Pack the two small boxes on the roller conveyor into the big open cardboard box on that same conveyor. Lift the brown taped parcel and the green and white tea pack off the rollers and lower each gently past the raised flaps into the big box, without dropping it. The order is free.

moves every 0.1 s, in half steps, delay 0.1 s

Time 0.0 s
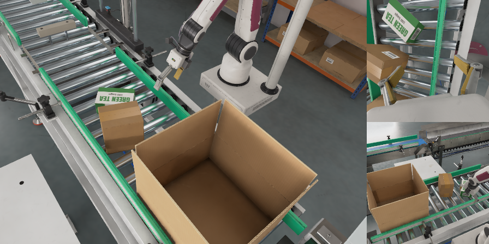C549 R499711489466594495555524580144

hold
R484500502502496502500
R459500504503488506500
R428502506506478513500
R404502509508468517500
R384504510512462518500
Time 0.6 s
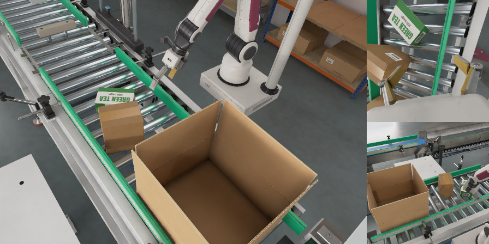C549 R492711490463593494548525584144

R367508512516460518500
R359514509520460517500
R358518505524460513500
R363520499525460509500
R371522497527464506500
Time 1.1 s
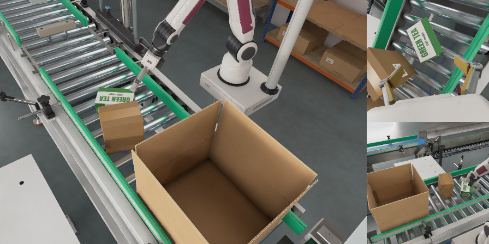C549 R464714491455589493519516597144

R387522497524470505500
R409520498522476503500
R438514498516482502500
hold
hold
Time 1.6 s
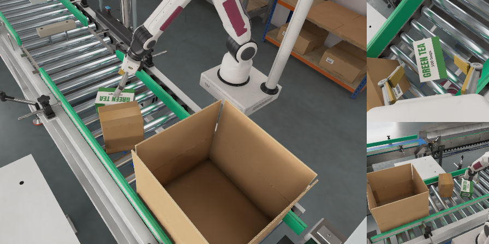C549 R444718490455589498499501600144

R496500499
hold
hold
R494522499
R488546500500502502500
R482568500
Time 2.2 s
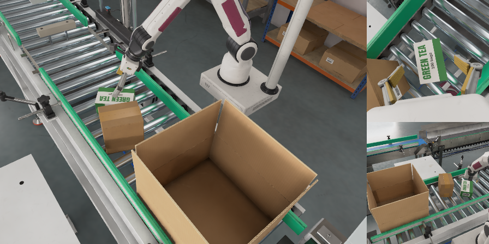C549 R443719490454589499498501600144

R480576499
R480574499
R480568501
R482556500
R486544500
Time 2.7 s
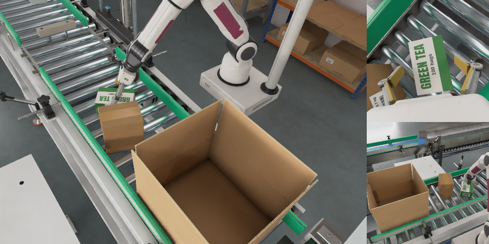C549 R439734490454589499499501600144

R492526499
R496514501
hold
R500500502500500500460
R500500500500500500460
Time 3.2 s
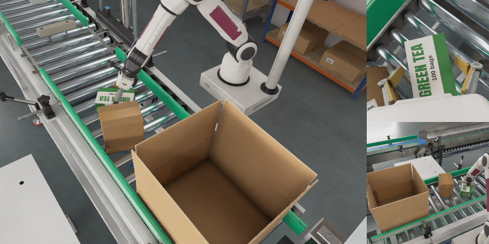C549 R437739490454589499499501600144

R500500500500500500460
hold
R500500500500500500462
hold
hold
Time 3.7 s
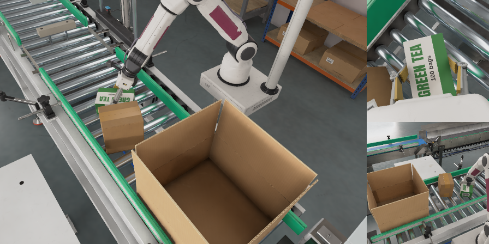C549 R437739490454589499499501600109

hold
R500500500498500500494
hold
hold
R500500500500500500500
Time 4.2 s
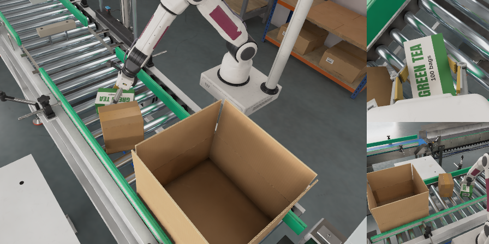C549 R437739490454589499499501600107

hold
hold
hold
R498478500
R498452498
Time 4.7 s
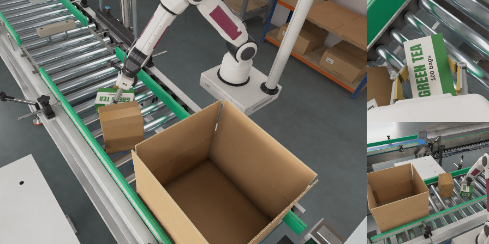C549 R437739490454589499499501600107

R505416493500498500500
R518392488500494500500
R533376480500490500500
R546374472500486498500
R555376463500484498500
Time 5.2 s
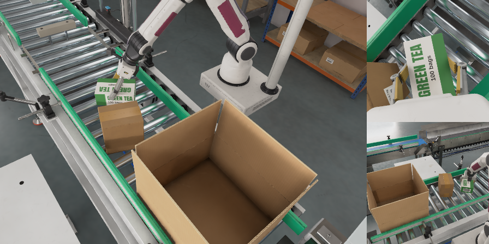C549 R440720488454589497496501600107

R560382458500480498500
R565386452500478500500
R570392447500476500500
R575398442500476500500
R579404436500476498500
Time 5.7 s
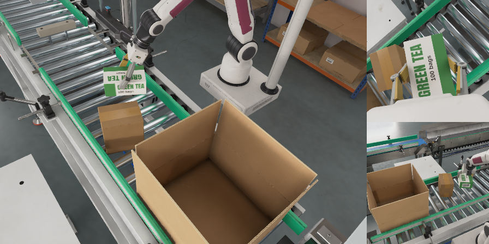C549 R452698480454589492483500598107

R582410432500474498500
R582414429498474498500
R585418425498472498500
R587420421498472500500
R589422421500470500500
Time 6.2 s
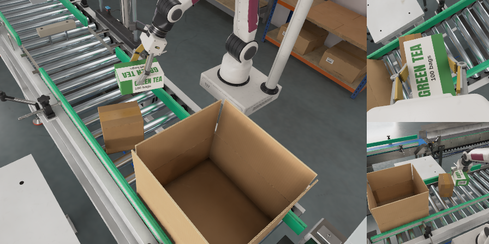C549 R471678465458589483463501593107

R590424419500470500500
R590428419500470498500
R590428415500470498500
R591430413498470500500
R591432410496470501500
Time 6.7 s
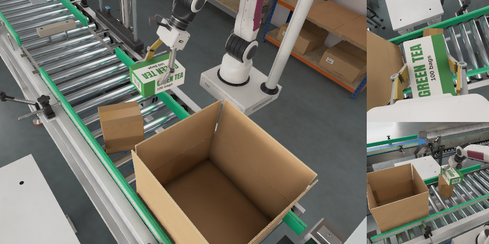C549 R489662448462589474444500583107

R591436408496470501500
R590438405494470503500
R588440401492472503500
R585446399491472505500
R583450394491472505500
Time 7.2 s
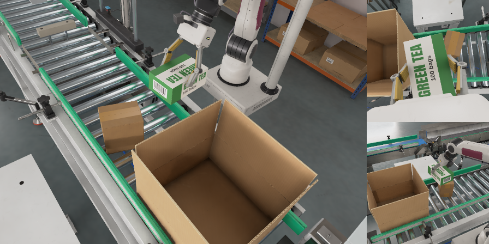C549 R508649428467587464428501570107

R584456390491472505500
R582464388490474503500
R580474386492476503500
R575482383492478501500
R571490379494482501500
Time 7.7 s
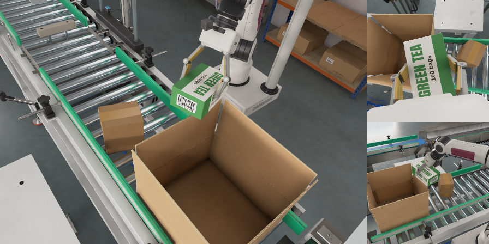C549 R526641405472584453416502555107

R565502380494486501500
R556514387496490499500
R542526403
R526534425500496498500
R512528453
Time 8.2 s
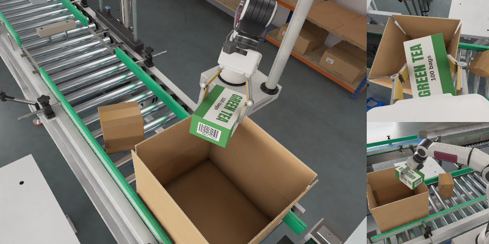C549 R538643382476583450412503548107

hold
hold
hold
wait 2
R497522492504502499500
R494546483506506499500
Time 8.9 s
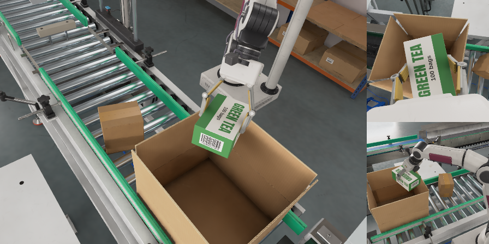C549 R539646378477583449412504547107

R490576472510508497500
R488592468513510496500
R485604464513512496500
R483610463510512497500
R481614465508512499500
